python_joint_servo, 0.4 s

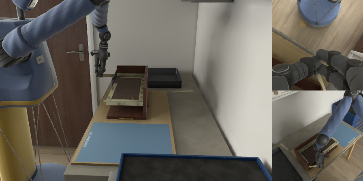R joints 121 4 -104 121 -59 30 90, 458 168 168, -18 0 -98, -49 87 9, 0, tips 0 -4 176, 15 6 177, -15 6 177. Torso joints 609. Base. Camera 815 -1462 649, -6 94 -34, 100 7 0
arm.servo_j([2.114, 0.077, -1.817, 2.105, -1.026, 0.515, 1.566])
arm.gripper.move(0.000)
arm.move_thumb(0.000, -0.004, 0.176)
arm.move_index(0.015, 0.006, 0.177)
arm.move_middle(-0.015, 0.006, 0.177)
torso.move(0.609)
base.move(0.000, 0.000, 0.000)

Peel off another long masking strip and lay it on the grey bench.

arm.servo_j([2.160, 0.099, -1.786, 2.096, -1.034, 0.575, 1.576])
arm.move_thumb(0.000, -0.001, 0.174)
arm.move_index(0.015, 0.003, 0.176)
arm.move_middle(-0.015, 0.002, 0.175)
